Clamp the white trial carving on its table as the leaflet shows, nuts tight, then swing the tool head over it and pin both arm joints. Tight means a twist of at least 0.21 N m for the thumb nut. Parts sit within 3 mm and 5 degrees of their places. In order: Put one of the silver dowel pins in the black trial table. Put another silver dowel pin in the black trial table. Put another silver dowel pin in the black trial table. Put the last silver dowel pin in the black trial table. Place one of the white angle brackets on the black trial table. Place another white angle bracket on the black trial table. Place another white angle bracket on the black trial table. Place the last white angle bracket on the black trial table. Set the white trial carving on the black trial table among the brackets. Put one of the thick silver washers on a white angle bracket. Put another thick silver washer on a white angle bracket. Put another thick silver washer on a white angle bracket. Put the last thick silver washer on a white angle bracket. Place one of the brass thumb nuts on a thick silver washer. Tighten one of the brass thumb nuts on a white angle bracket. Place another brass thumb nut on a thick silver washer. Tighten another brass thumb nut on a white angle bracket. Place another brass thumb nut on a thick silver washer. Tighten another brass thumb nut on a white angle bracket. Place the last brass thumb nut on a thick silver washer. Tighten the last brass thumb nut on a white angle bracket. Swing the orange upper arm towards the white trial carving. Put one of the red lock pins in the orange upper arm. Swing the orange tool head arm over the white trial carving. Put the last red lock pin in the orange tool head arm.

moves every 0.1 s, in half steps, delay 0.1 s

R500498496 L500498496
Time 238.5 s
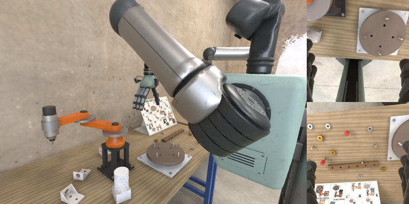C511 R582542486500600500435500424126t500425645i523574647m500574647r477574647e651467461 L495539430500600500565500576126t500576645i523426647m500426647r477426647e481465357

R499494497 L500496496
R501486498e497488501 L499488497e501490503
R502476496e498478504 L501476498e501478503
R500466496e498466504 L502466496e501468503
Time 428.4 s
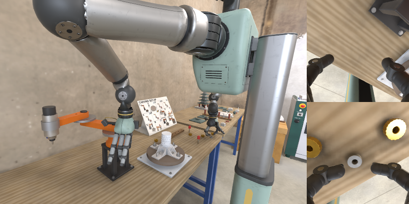C511 R623620527508600503594491534035t500473629i523602629m500525630r477600631e655482532 L474579388500600500515500599074t500547645i523399631m500455646r477399631e458473325

R502510496
R498510499
R501510498
R499510497
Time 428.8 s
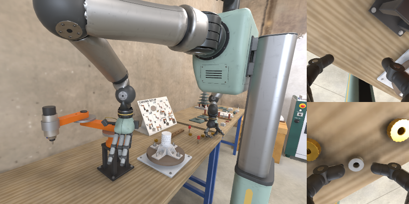C511 R623622526508600503594491534035t500473629i523602629m500525630r477600631e654484533 L474579388500600500515500599074t500547645i523399631m500455646r477399631e458473325

R499510497
R501508498
R503504499
R503498499
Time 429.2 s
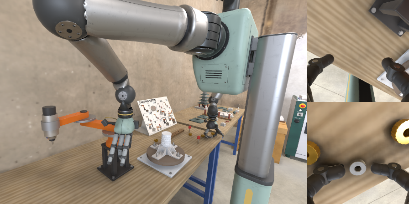C511 R622624526508600503594492534034t500473628i523602629m500525630r477600631e653485533 L473579388500600500515500599074t500547645i523399631m500455646r477399631e458473325

hold
hold
hold
hold
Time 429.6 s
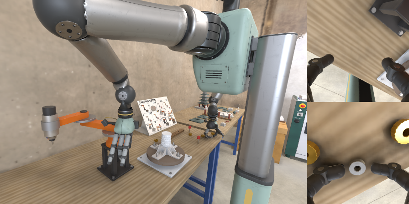C511 R622624526508600503594492534034t500473629i523602629m500525630r477600631e653485533 L474579388500600500515500599074t500547645i523399631m500455646r477399631e458473325

hold
Rt500503500m500497500r500502498
Rt500507500m500493500
Rt500510500m500490500
Rt500510500m500489500r500503497
Rt500509500m500495500
Rt500497500m500498499
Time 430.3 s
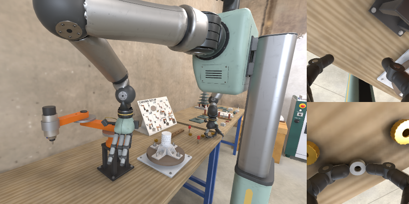C511 R622624526508600503594492534018t500481629i523602629m500517631r477599632e653485533 L474579388500600500515500599074t500547645i523399631m500455646r477399631e458473325

Rt500501497i500497503m500490494r500501499
Rt500505495i500495504m500483490r500498502
Rt500508494i500494505m500483490r500495504
Rt500511494i500494505m500483491r500494505
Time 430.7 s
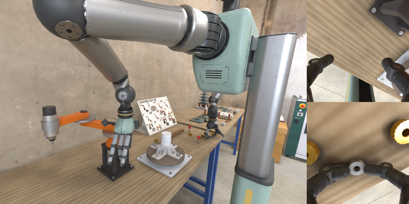C511 R623624526508600503594491534017t500480628i523598633m500515629r477597634e653485533 L474579388500600500515500599074t500547645i523399631m500455646r477399631e458473325

Rt500512494i500494505m500482491r500494504
Ri500493505r500495504
Ri500493504
R501492498500498500500i500493504
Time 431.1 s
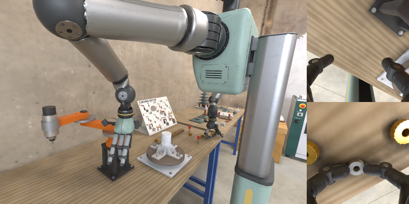C511 R623624526508600503594491534017t500480629i523592637m500515630r477589640e653485533 L474579388500600500515500599074t500547645i523399631m500455646r477399631e458473325

R501476498i500493504
R494456494500492500500t500513493i500493504m500482490
R483438486500484500500i500493504r500499500
R466430470500476500500i500493504
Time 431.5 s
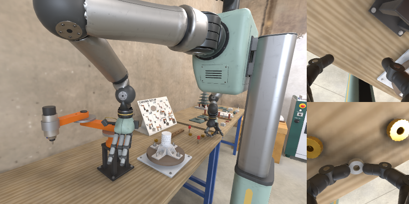C511 R621617526508600503592491539016t500480629i523584642m500514631r477589640e658480531 L474579388500600500515500599074t500547645i523399631m500455646r477399631e458473325

R447430455500470500500t500512493r500498501
R431438446500468500500t500511494m500482489r500495503
R423446441500468500500m500483490r500494503
R423454437500468500500
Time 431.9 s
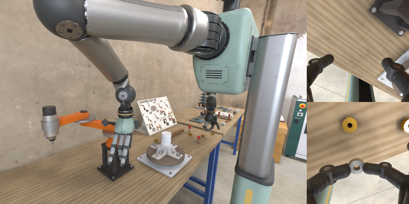C511 R607601514506600505579492560016t500481629i523578645m500514631r477585642e656480532 L474579388500600500515500599074t500547645i523399631m500455646r477399631e458473325

R426460436500470500500t500510494
R427462434500470500500m500484490r500496502e402534542
R426464436500470500500m500484491r500496502
R426464436501470498500t500510495
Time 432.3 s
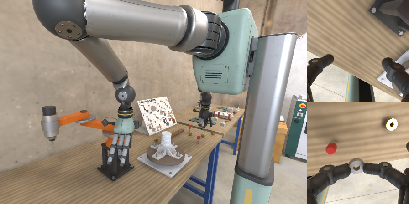C511 R590593501504600507563492577016t500481629i523578645m500514631r477580644e636487540 L474579388500600500515500599074t500547645i523399631m500455646r477399631e458473325

R426464432498470499500e341526524
R425464429498470499500e311502515
R429464431501470498500e292476500
R428462433501470498500e292452476
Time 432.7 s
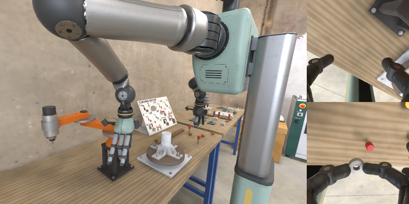C511 R574585486503600507544492589016t500481629i523578645m500514631r477578645e597488544 L473580388500600500515500599074t500547645i523399631m500455646r477399631e458473325

R426464432500470500500e306432454
R426466432500470500500e331432434
R426468432500470500500t500509495m500486492e356430425
R425470429498468499500e387444424
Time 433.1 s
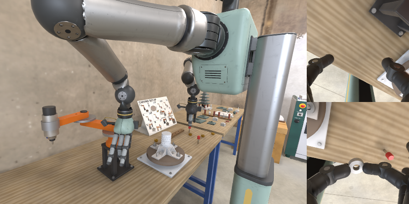C511 R557578472501600509523491597016t500481629i523578645m500514631r477578645e559474530 L473580388500600500515500599074t500547645i523399631m500455646r477399631e458473325

R424474431498468499500e412462428
R422478430498470499500e423454423
R421482431499468502500e434458425
R420488433499468502500e447480430
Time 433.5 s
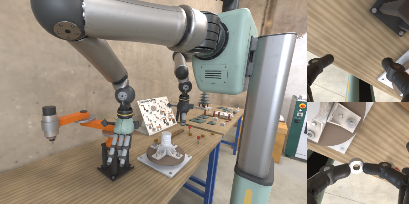C511 R539573457500600509500491600016t500481629i523578645m500514631r477578645e541464513 L473580388500600500515500599074t500547645i523399631m500455646r477399631e458473325

R421496431500468500500
R422504434500468500500
R422516434499466502500
R426534439499468502500e468532441
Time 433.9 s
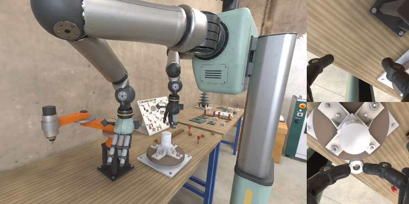C511 R521575442498600508475491596016t500481629i523578645m500514631r477578645e531465498 L473580388500600500515500599074t500547645i523399631m500455646r477399631e458473326

R434554445499468502500e475550443 Le499498502
R449570456499472502500e484572455
R467580468499478502500e494582469
R483580481499482502500e505590482
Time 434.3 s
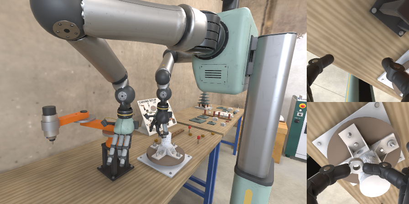C511 R510587433497600508457492590016t500481629i523578645m500514631r477578645e527479488 L473580388500600500515500599074t500547645i523399631m500455646r477399631e458473326

R495570493499488502500e511578492
R503554499499494502500e510554494
R504536500e508536498
R503520499e505522498
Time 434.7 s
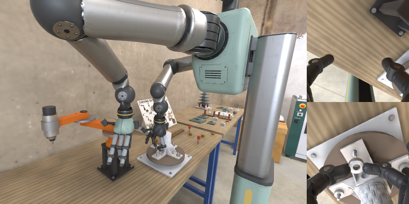C511 R508601431496600507450492586016t500481629i523578645m500514631r477578645e529492486 L473580388500600500515500599074t500547645i523399631m500455646r477399631e458473326

R502508501e503510499
hold
hold
hold
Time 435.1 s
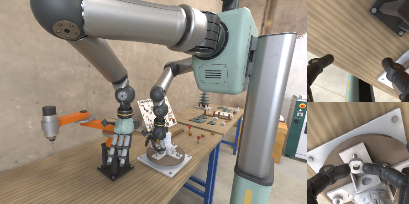C511 R508602431496600507450492586016t500481629i523578645m500514631r477578645e529493486 L473580388500600500515500599074t500547645i523399631m500455646r477399631e458473326

hold
hold
R506498501
hold
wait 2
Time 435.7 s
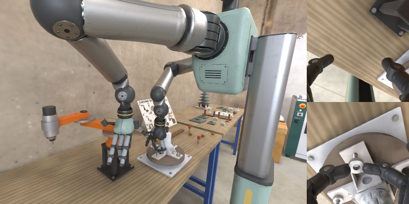C511 R509602431496600507450492586016t500481629i523578645m500514631r477578645e530493487 L473580388500600500515500599074t500547645i523399631m500455646r477399631e458473326

R502500501t500507496m500488493
R503504499t500506496m500490494
R503508499t500505497m500491495
R503508499m500492495
R504508500t500504498m500493496
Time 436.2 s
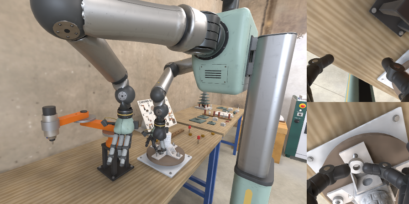C511 R508604431496600507450492586016t500481629i523578645m500514631r477578645e530494486 L473580388500600500515500599074t500547645i523399631m500455646r477399631e458473326

R504508500e504516500
R503510499e508524502
R502510501m500494497e509526500
R504510502i500501499r500501499e507518499
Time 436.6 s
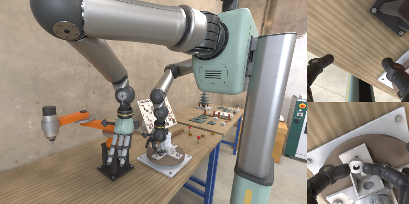C511 R509606431496600507450492586016t500480629i523578645m500514631r477578645e531498487 L473580388500600500515500599074t500547645i523399631m500455646r477399631e458473326

R504508502t500503498e504512497
R504508500i500502499r500502499
R504510502i500502499r500502499
R504508502t500504498i500502499r500502499
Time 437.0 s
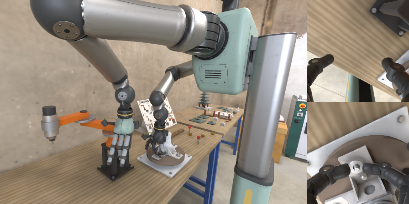C511 R509608431496600507450492586016t500480629i523579644m500514631r477579644e532500487 L473580388500600500515500599074t500547645i523399631m500455646r477399631e458473326

R504506502
R503504499
hold
hold
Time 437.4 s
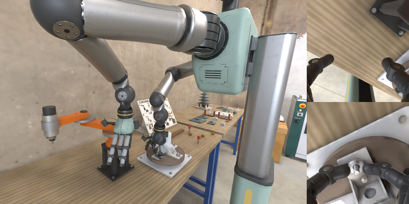C511 R509609431496600507450492586016t500480629i523581644m500514631r477581644e532501486 L473580388500600500515500599074t500547645i523399631m500455646r477399631e458473326

R502498501
hold
hold
Ri500501499r500501500
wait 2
Rt500502499m500497498
Rt500501500i500499501m500499500r500499500
Rt500499500m500501500
hold
Rt500498500m500502500
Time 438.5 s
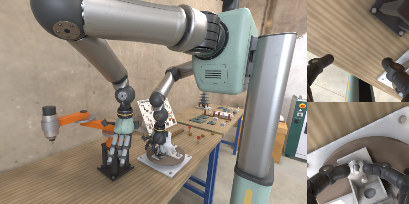C511 R508609431496600507450492586018t500480629i523581644m500515631r477581643e532500487 L473580388500600500515500599074t500547645i523399631m500455646r477399631e458473326

Rt500498500m500502500
Rt500494500i500502499m500506500r500502499
Rt500492500i500512493m500510500r500511494
Ri500514492r500513492
Rt500497500i500513491r500513491
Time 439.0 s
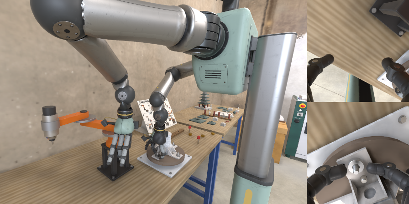C511 R508609431496600507450492586034t500473629i523591638m500524631r477591638e532500487 L473580388500600500515500599074t500547645i523399631m500455646r477399631e458473326

Ri500512491r500511492
Ri500509493r500510493
hold
Ri500503497
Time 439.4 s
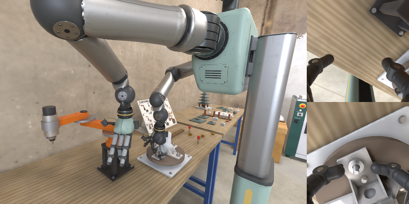C511 R508609431496600507450492586035t500472629i523602630m500525631r477602630e532500487 L473580388500600500515500599074t500547645i523399631m500455646r477399631e458473326

R504490500i500501499r500501499
R503476499i500501499
R500462504500506500500
R498454515500518500500
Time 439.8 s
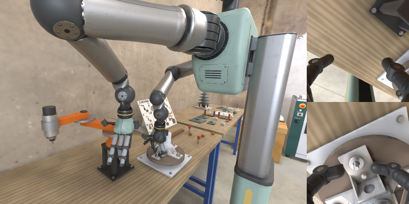C511 R508604432496600507453492588035t500472629i523603629m500525631r477601631e531498488 L473580388500600500515500599074t500547645i523399631m500455646r477399631e458473326

R492456535498530499500r500502498
R483466559498540499500
R477476574496546498500
R473482581496550498500e522478556
